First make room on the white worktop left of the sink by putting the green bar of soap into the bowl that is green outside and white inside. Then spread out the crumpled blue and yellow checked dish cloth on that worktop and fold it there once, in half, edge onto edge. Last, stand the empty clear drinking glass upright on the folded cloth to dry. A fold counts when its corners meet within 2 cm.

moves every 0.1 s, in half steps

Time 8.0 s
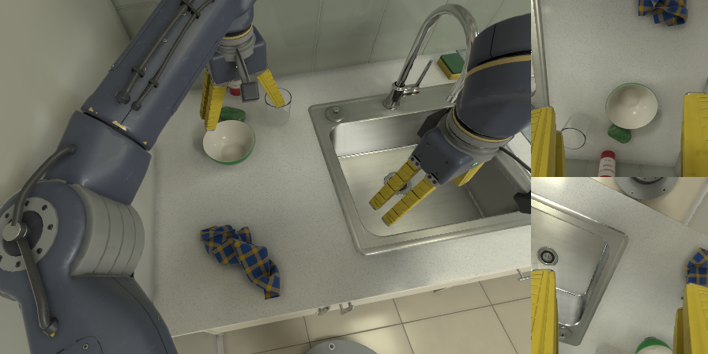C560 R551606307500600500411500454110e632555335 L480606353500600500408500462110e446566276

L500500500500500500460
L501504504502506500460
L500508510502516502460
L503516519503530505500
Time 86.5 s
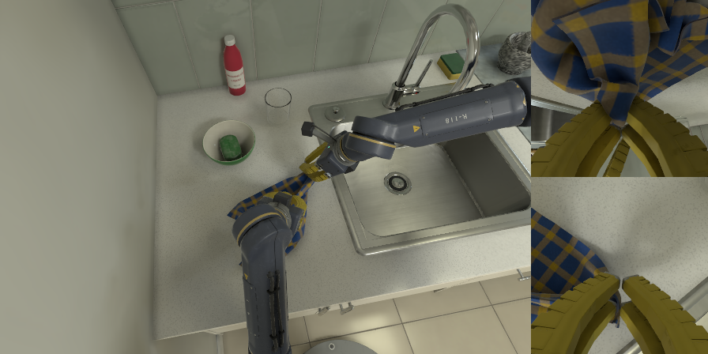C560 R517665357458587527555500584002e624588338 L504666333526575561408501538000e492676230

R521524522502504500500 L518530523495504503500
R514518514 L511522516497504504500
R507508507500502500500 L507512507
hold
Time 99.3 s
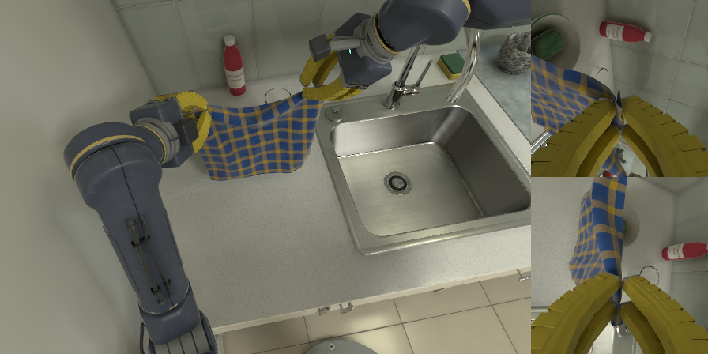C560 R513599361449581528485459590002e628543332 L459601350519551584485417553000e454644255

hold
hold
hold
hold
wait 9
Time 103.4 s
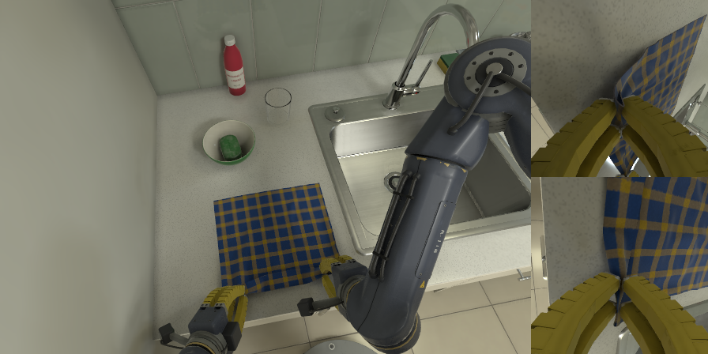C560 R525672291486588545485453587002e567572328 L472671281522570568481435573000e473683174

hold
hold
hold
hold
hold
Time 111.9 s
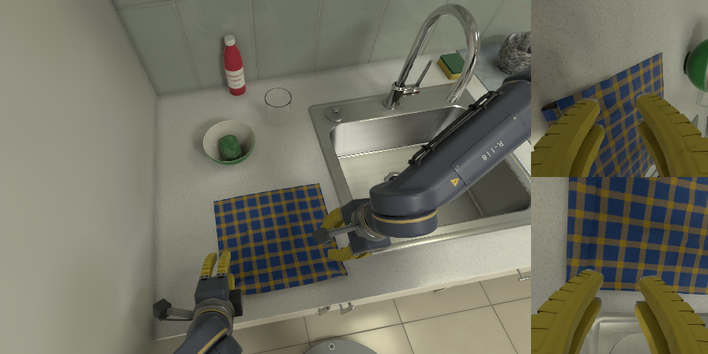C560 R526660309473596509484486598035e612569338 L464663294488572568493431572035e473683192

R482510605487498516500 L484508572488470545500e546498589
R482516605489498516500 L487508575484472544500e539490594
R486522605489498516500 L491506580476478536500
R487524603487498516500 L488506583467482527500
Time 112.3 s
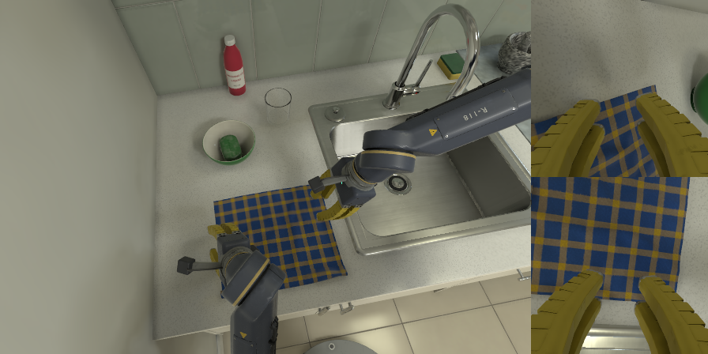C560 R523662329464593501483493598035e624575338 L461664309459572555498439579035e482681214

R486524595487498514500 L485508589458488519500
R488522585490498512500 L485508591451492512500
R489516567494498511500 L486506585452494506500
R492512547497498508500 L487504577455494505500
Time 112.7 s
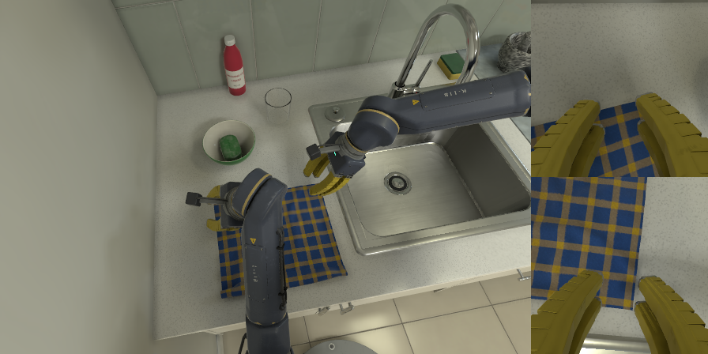C560 R520667348455589492482500598035e626583338 L457666330448583522496472596035e490669243

R496506524497500504500 L490504561463496504500
L494502546475498502500
L496502522488500500500
hold
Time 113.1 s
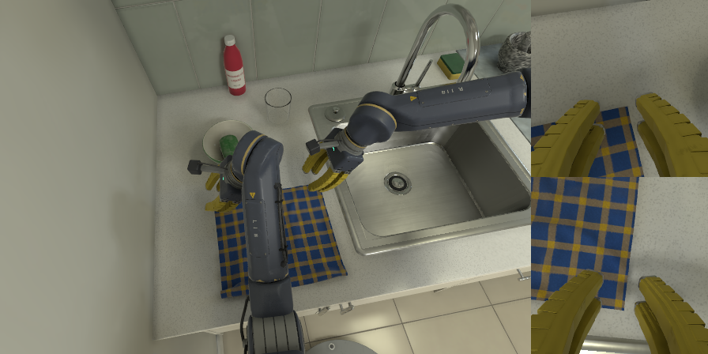C560 R519668350454588491482501598035e626585338 L455667338447585507494489599035e493657258

L500502500500500500500
hold
hold
R498506500 L500508502496500499500
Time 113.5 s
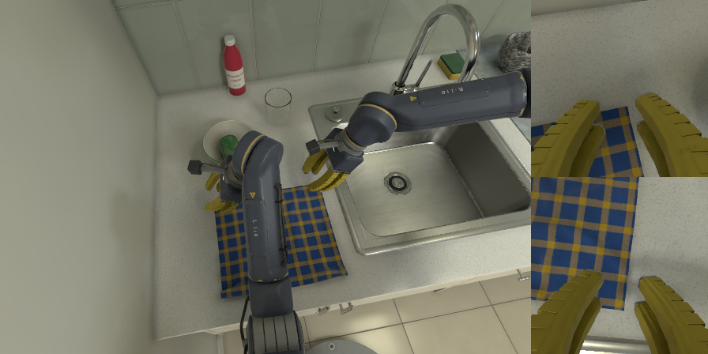C560 R519668350454588491482501598035e626585338 L455667338447584507494488599035e493657258

R496514501 L499516506490500498500
R494522501 L498524510488500498500
R494524501502500500500 L496528510488500498500
R496526501 L497528506490500498500
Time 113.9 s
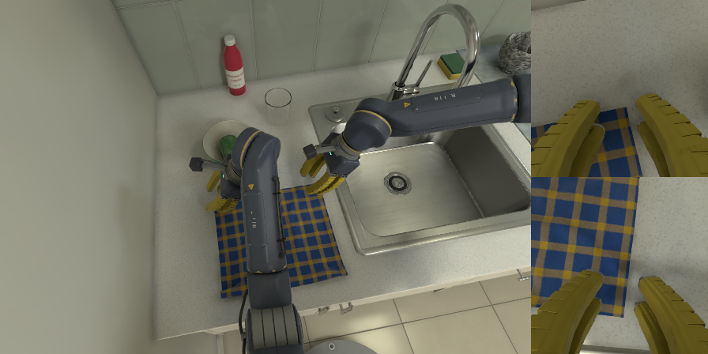C560 R518672350454588492482500598035e624588338 L455672339448585499494498600035e492655260

R498526500 L499526504494500499500
R500520500 L500520502
R500512500 L500514500
R500506500 L500508500
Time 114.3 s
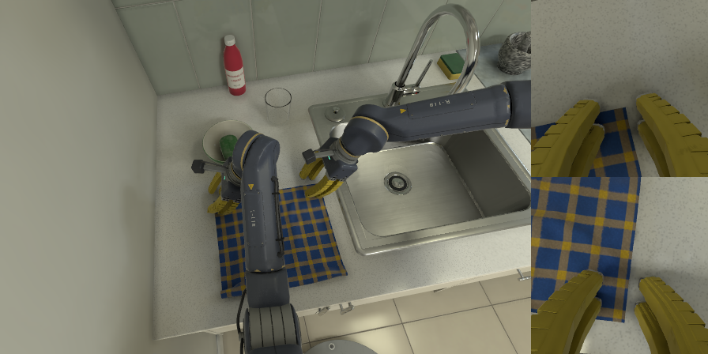C560 R518676350454588492482500598035e623591337 L455676340448585497494499600035e491655260

hold
hold
R500502500
L500504500500500500500
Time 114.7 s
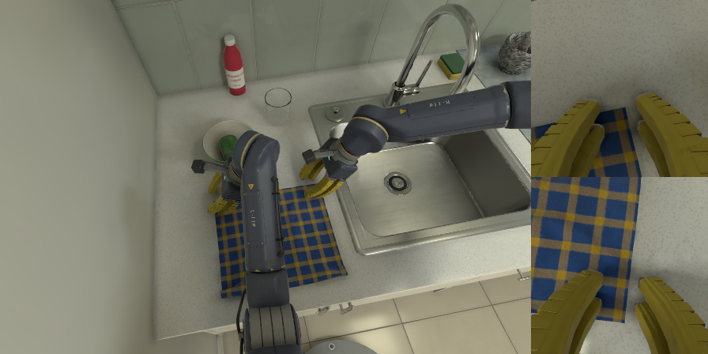C560 R518676350454588492482500598035e623591337 L455676340448586497494500600035e491655260

R498504500 L498504500
L498506500
hold
R498504500 L498506500
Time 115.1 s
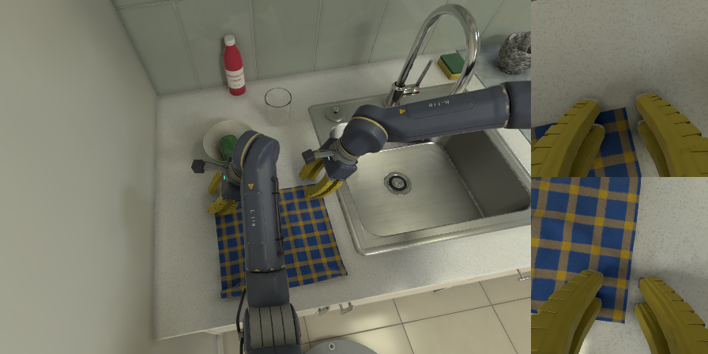C560 R518676350454588492482500598035e623591337 L454676340448586497494500600035e491654261

R498506500500500500465 L498506500500500500465
hold
hold
hold
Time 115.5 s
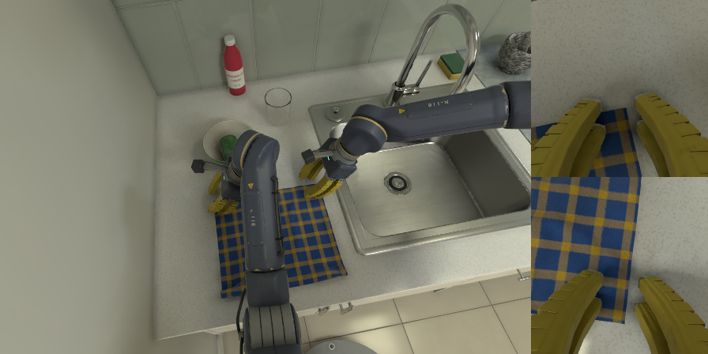C560 R518677350454588491482500598035e622591337 L454676340448586497494500600033e491654261

hold
L498506500
L498506500
L498506500
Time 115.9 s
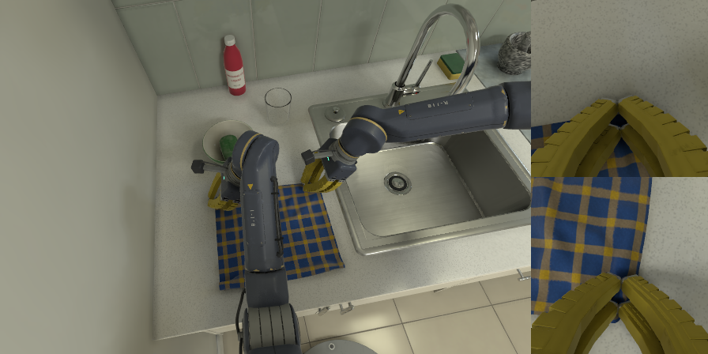C560 R518677350454588492482500598000e622591337 L454677340448586497494500600000e491654261

hold
R498504500 L498506500
L496508499
hold
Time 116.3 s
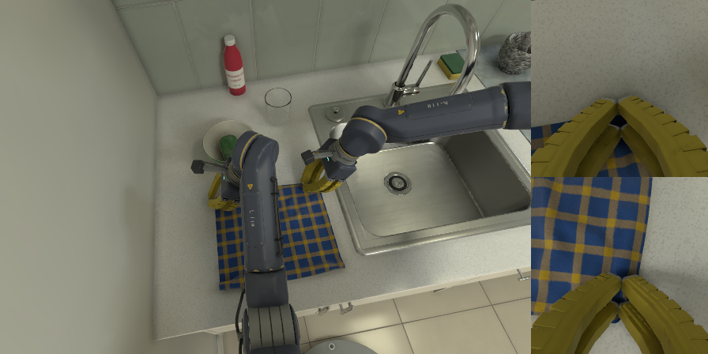C560 R518677350454588492482500598000e622591337 L454677340448586497494500600000e491654260

R500506500
L498506500
hold
hold
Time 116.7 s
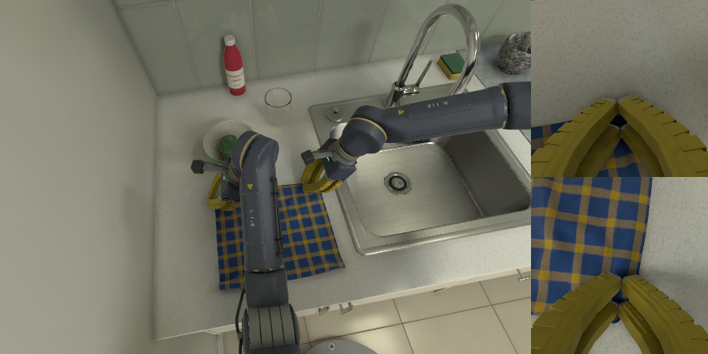C560 R518677350454588492482500598000e622591337 L454677340448586497494500600000e491654260

R500496502 L498498500504500501500
R500486502502498500500 L498488500510500502500
R499470504506498503500 L498472498518500501500
R499456504508500503500 L500460498524500500500
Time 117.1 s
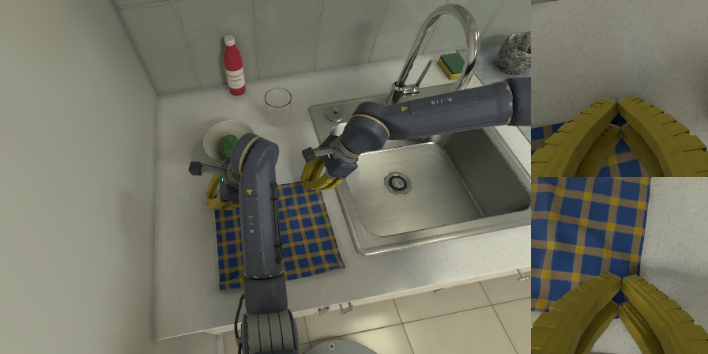C560 R517674350454588493481498598000e623589338 L454674340448585503494493600000e490656258

R499450506508500501500 L500454502528500501500
R499460506506500501500 L498462502524500500500
L498482500
hold
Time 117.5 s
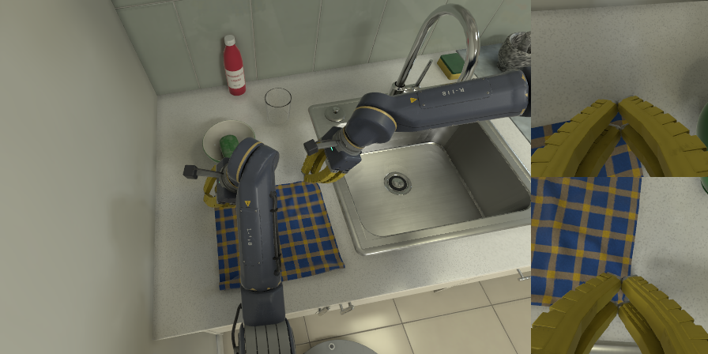C560 R517666351453588497482494598000e625584338 L454666340448584517495477597000e489659255

hold
hold
R500504498498500500537 L502504500494500499537
R503510496496500499500 L502510500488500500500
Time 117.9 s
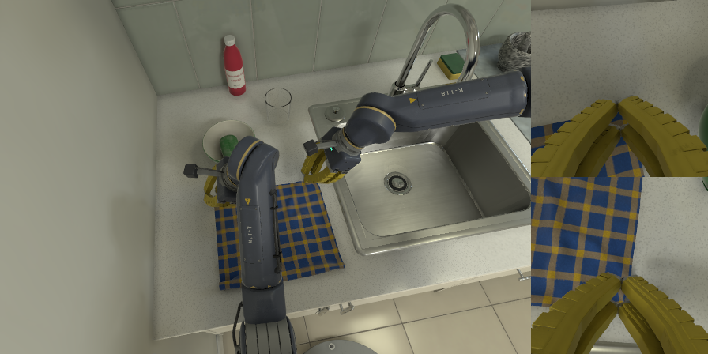C560 R517666351453588496482494598000e625585338 L454667340448584515494479598000e489659256

R503516496496500499500 L502514498482500501500
R503522494494500499500 L502518498476500500500
R503524494494500499500 L504522501478500498500
R503524496496500499500 L502524500482498499500
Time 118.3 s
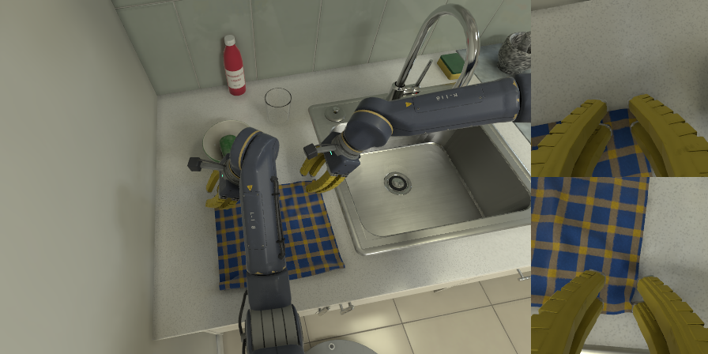C560 R518671350453588492481499598037e624588338 L454671340449586501494496600027e492655260

R501524496496500499500 L501524496488498500500
R500524498 L502522498494500501500
R500518500 L502518500
R500512500 L500514500
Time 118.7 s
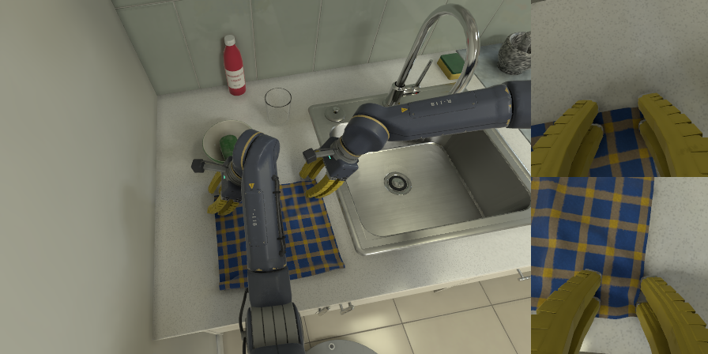C560 R518675350454588491481500598038e624591337 L455675340448586497494500600038e492654261

R500508500
L500502500
hold
hold
L500502500
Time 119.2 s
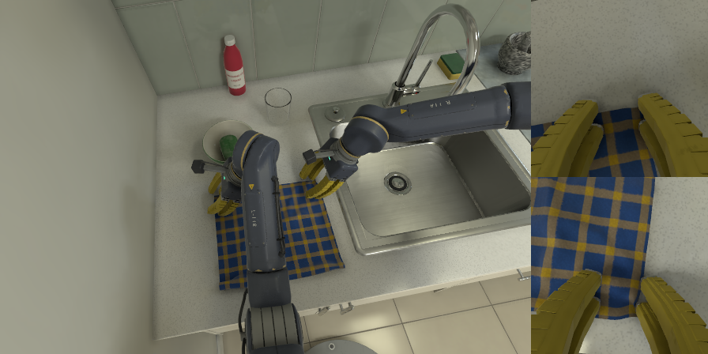C560 R518676350454588491481500598038e623592337 L455676340448586497494500600038e492655261

R498502500 L498504500
R498504500 L498506500
hold
R500504500500500500490 L498506500500500500490
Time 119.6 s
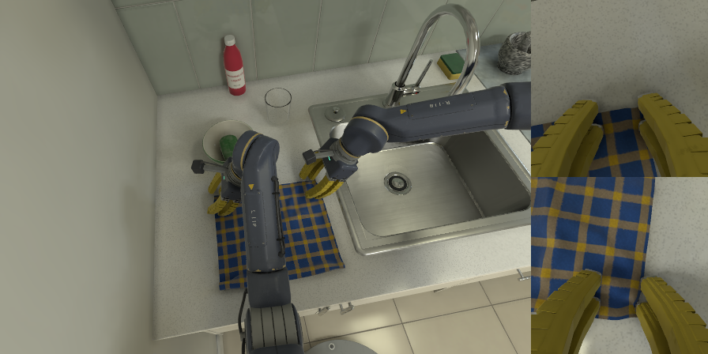C560 R518676350454588491481500598038e623592337 L454676340448586497494500600038e492655261

R498506500500500500490 L498508500500500500490
R498506500500500500490 L498508500500500500490
R500504500500500500490
R500504500500500500490 L498506500500500500490
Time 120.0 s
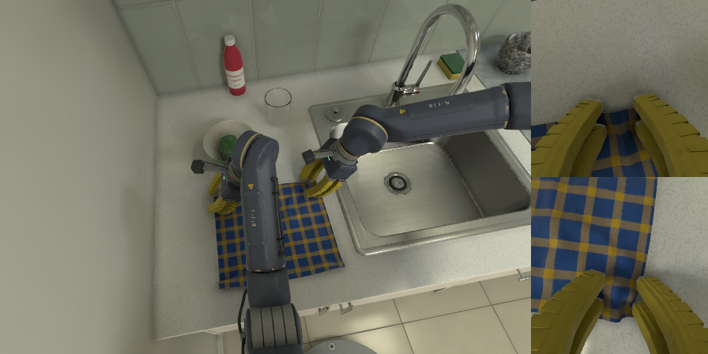C560 R518676350454588491481501598030e623592337 L454676340449586497494500600030e492654261

R500506500502500500490 L498508500500500500490
R500506500502500500490 L498508500500500500490
R500506502500500500490 L498508500500500500490
R500506502500500500490 L498508500500500500490
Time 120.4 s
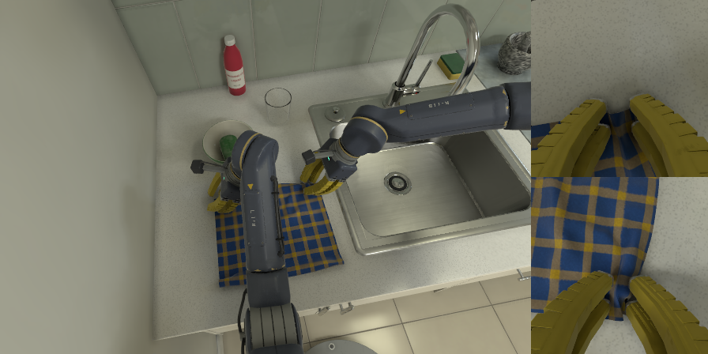C560 R518677350454588491482501598014e623592337 L454676340449586497494500600020e492654261

R500506500500500500492 L498508500500500500490
R500504500502500500493 L496508499500500500492
L496508499500500500493
R498506500 L498508498500500502495
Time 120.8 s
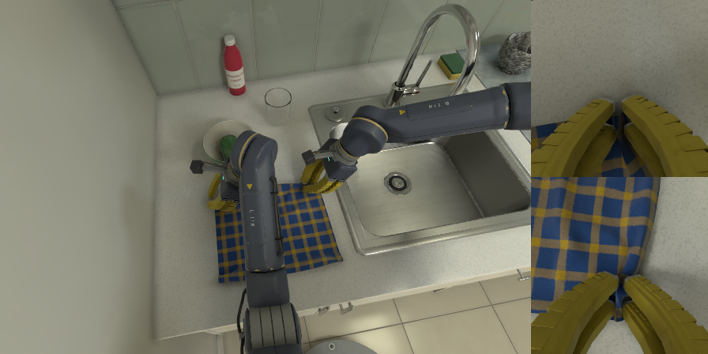C560 R518677350454588491482500598005e623592337 L454676340449586497494500600005e491654261

L498508498
R500504500
L498510500
R500506500
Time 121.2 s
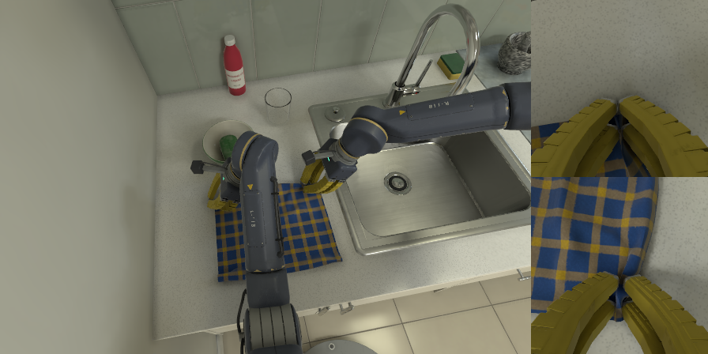C560 R518677350454588491482500598005e623592337 L454677340448586497494500600001e491655260

hold
hold
L498508500
L498508500500500500500
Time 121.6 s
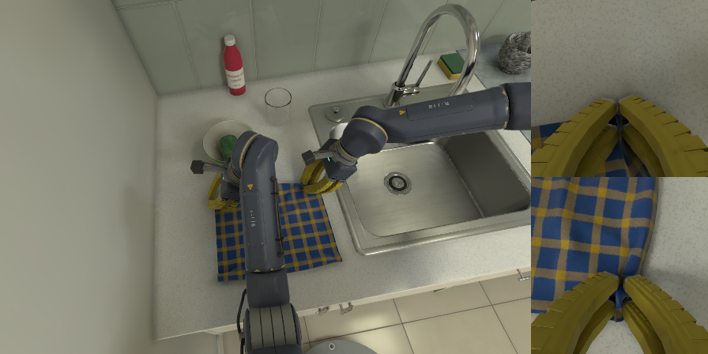C560 R518677350454588491482500598005e623592337 L454677340449586497494500600002e491654261

hold
hold
hold
hold
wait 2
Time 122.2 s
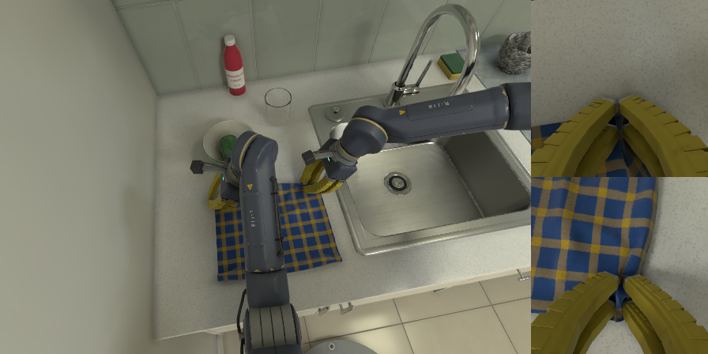C560 R518677350454588491482500598005e623592337 L454677340449586497494500600001e491655261

hold
R498506500
hold
R500506500 L498510500
hold
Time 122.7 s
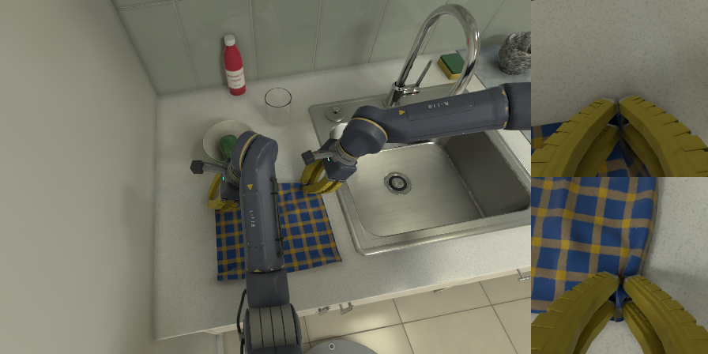C560 R518677350454588491482500598005e623592337 L454677340449586497494500600001e491654260

hold
L498508498
hold
hold
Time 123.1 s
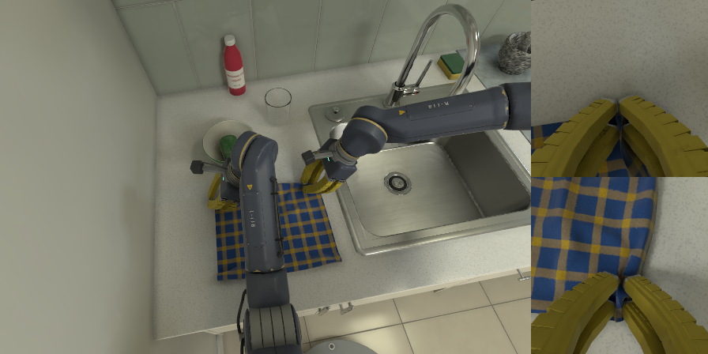C560 R518677350454588491482500598005e623592337 L454677340449586497494500600001e491655260

R500504500 L498510500
hold
R500506500 L498508500
hold
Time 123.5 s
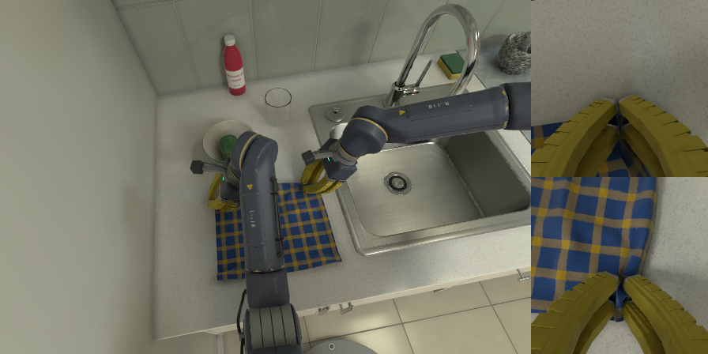C560 R518677350454588491482500598005e623592337 L454677340449586497494500600001e491655260

hold
hold
hold
hold
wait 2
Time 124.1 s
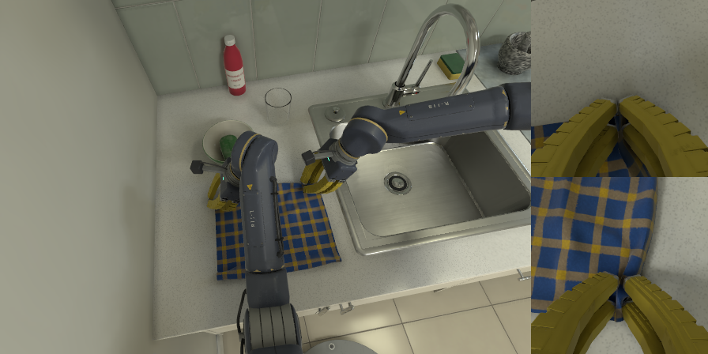C560 R518677350454588491482500598005e623592337 L454677340449586497494500600001e491655260

hold
hold
hold
hold
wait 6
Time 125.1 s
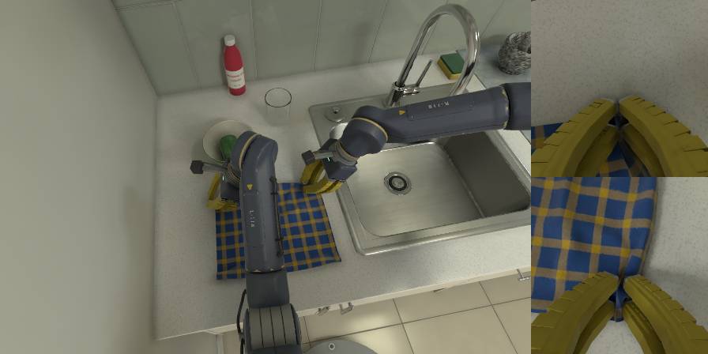C560 R518677350454588491482500598005e623592337 L454677340449586497494500600001e491655260

hold
hold
R500496502 L500498498504500501500
R500486502 L500488498508500501500
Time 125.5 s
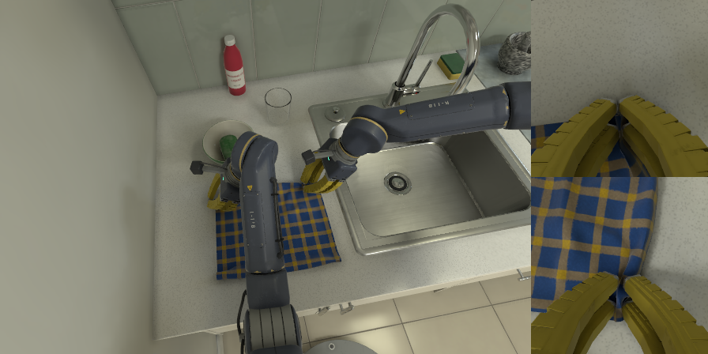C560 R518676350454588491482500598005e623591337 L454676340449586498494499600002e491655260

R499470504504500501500 L500472500514500502500
R499456506506500501500 L500458502520500503500
R497442508506500501500 L499444504526500502500
R498434510508500501500 L497434504532500503500
